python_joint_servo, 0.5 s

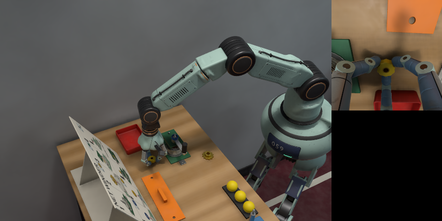R joints 34 47 72 7 54 14, 487 -342 18, -1 1 -100, 62 -79 -1, 24, tips 0 -20 146, 16 9 146, -18 10 146. Torso joints 221. Base. Camera 1207 342 1118, -58 -49 -65, -65 76 0
arm.servo_j([0.590, 0.819, 1.252, 0.128, 0.942, 0.248])
arm.gripper.move(0.024)
arm.move_thumb(0.000, -0.020, 0.146)
arm.move_index(0.016, 0.009, 0.146)
arm.move_middle(-0.018, 0.010, 0.146)
torso.move(0.221)
base.move(0.000, 0.000, 0.000)

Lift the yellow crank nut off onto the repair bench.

arm.servo_j([0.590, 0.827, 1.255, 0.129, 0.929, 0.245])
arm.gripper.move(0.008)
arm.move_thumb(0.000, -0.010, 0.142)
arm.move_index(0.003, 0.003, 0.140)
arm.move_middle(-0.005, 0.000, 0.139)
